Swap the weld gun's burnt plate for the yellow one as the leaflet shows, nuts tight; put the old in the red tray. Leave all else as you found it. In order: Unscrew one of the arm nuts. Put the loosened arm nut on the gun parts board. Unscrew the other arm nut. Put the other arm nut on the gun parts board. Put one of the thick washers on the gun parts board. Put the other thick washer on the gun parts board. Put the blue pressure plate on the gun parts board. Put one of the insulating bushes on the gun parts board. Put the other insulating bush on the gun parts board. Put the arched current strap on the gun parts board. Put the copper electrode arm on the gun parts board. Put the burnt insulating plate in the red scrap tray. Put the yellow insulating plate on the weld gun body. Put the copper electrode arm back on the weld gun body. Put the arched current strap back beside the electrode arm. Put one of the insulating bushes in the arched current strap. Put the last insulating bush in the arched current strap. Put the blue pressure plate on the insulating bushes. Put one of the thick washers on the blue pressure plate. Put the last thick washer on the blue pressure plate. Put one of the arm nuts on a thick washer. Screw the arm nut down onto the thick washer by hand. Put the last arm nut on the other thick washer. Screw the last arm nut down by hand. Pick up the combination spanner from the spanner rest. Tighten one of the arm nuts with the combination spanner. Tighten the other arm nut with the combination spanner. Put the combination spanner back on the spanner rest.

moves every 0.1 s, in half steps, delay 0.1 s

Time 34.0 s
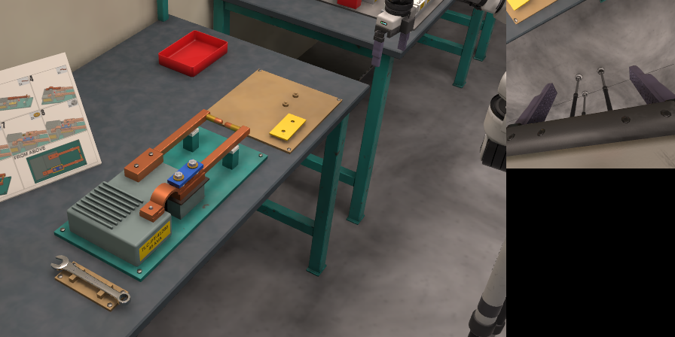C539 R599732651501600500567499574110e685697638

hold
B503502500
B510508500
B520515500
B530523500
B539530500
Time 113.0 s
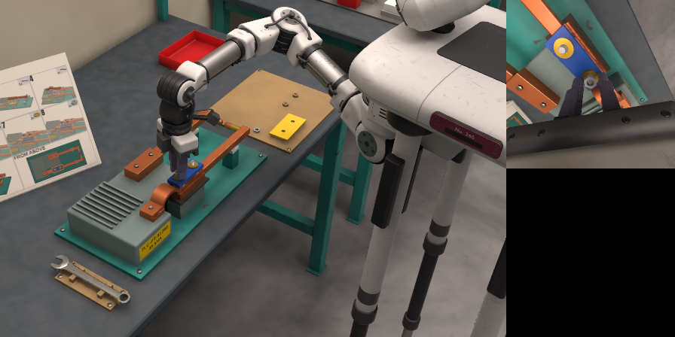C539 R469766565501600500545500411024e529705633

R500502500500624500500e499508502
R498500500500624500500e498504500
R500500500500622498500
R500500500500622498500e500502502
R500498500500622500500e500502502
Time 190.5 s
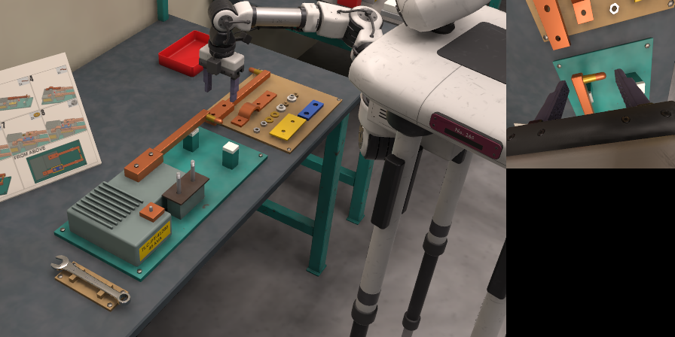C539 R490762641500600501585500447070e580714657

R474500389
R474500391
R472498390
R474500389
R474500389
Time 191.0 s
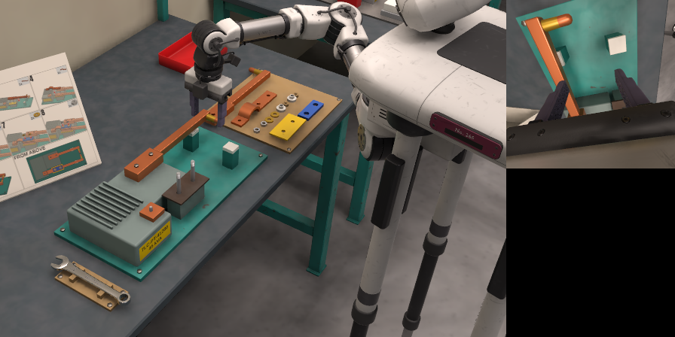C539 R483762612500600500585500447070e565711654

R474500391
R474498389
R474500391
R472500391498500500500
R476500407
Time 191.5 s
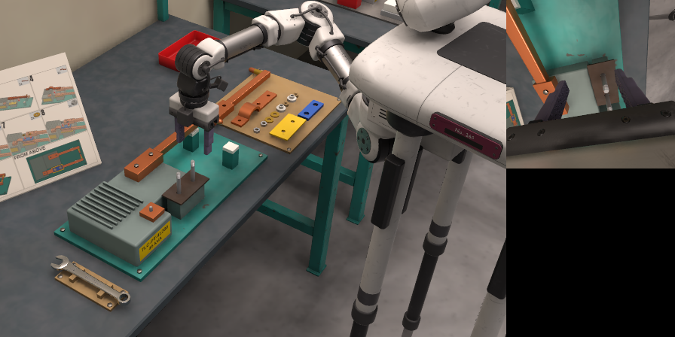C539 R476762584500600501585500447070e546707645

R483498430
R492498459
R496500482
hold
hold
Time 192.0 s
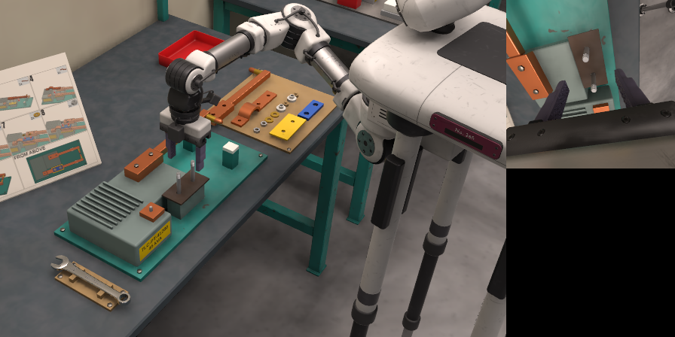C539 R473762571500600500585500447070e535705638

hold
R500510500
R500524500
R500546502
R500560502
R500566502
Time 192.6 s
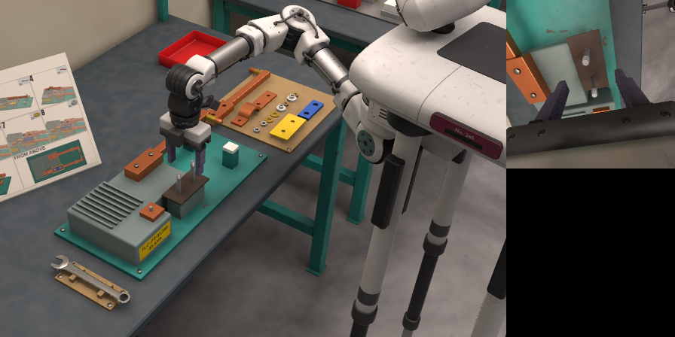C539 R473767571500600500585500447070e534707638

R500560500
R500548500
R500534500
R500518500
hold
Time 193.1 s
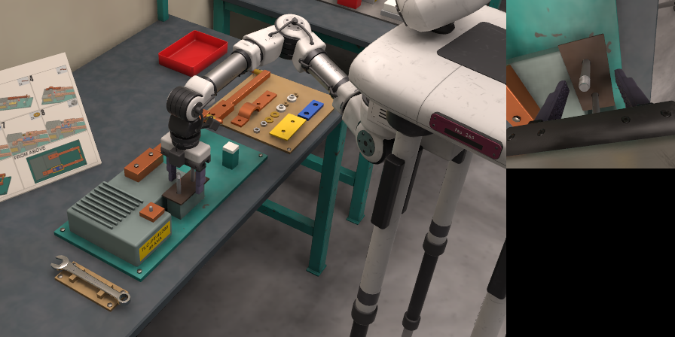C539 R473781572500600499585500447070e533714639

R500500500
R500500500500500500460
R500500500500500500460
R500500500500500500460
R500500500500500500460
R500500500500500500490
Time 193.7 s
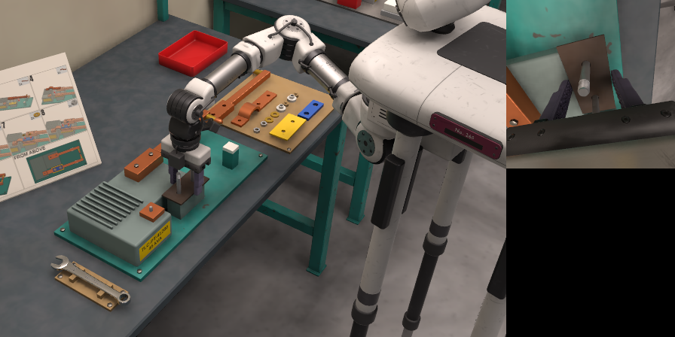C539 R473782572500600499585500447058e533714640

R500500500500500500490
R500498500500500500490
R500488500
R500476500
R500458500
R500446500
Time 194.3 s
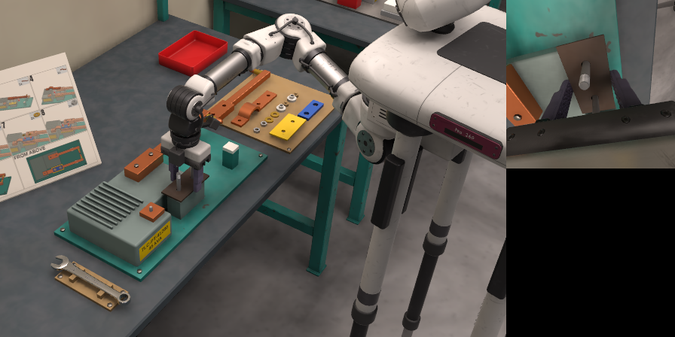C539 R473779572500600499585500447057e533713639

R500440500
R500444498
R500456500
R501466504
R506470525
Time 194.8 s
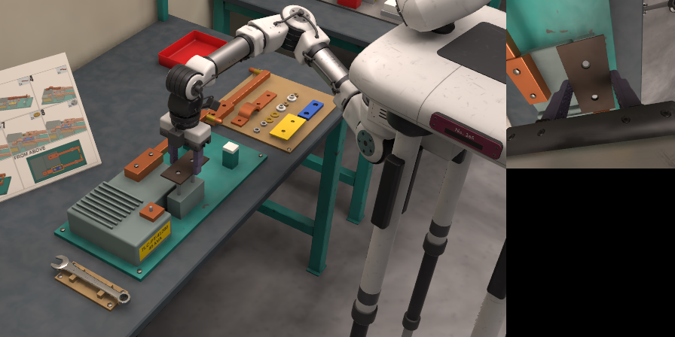C539 R473765572500600500585500447057e535707638

R510470549
R515482581
R518496603
R521504614
R523506614
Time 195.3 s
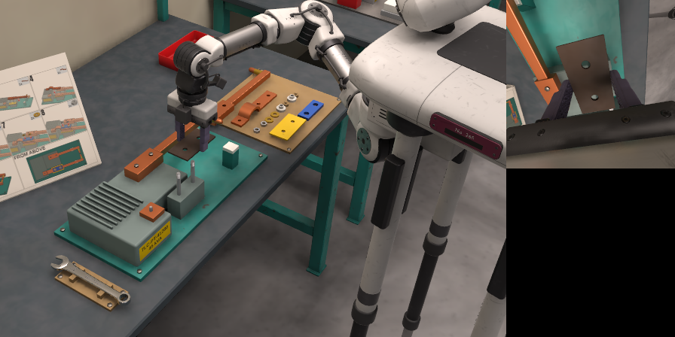C539 R477761590500600499585500447057e546706645

R523504614
R521504614
R521504614
R522504612
R522504612
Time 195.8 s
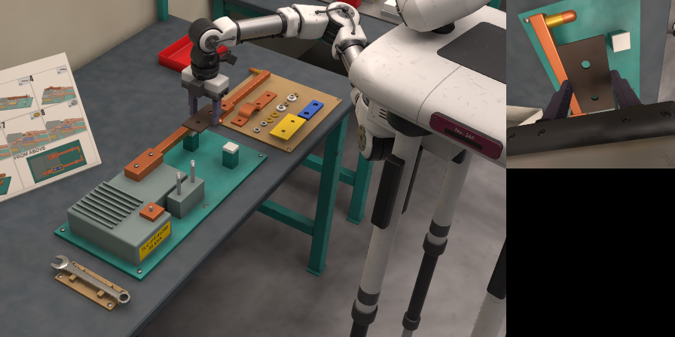C539 R482762619500600499585500447057e564711653

R523506614
R521508614
R521508614
R520508612
R522508612502500500500
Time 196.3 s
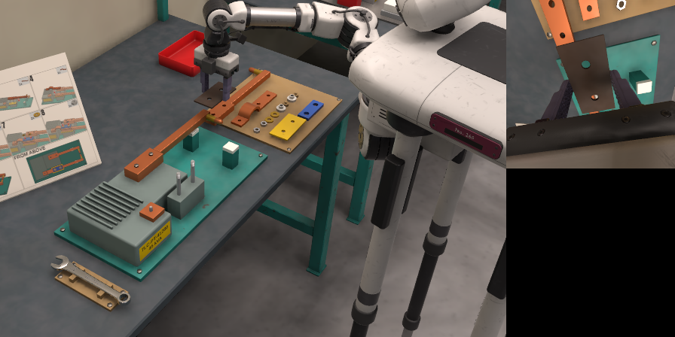C539 R488764648500600499585499447057e577715656

R523508614
R523508614
R520508612
R520510612
R520510610
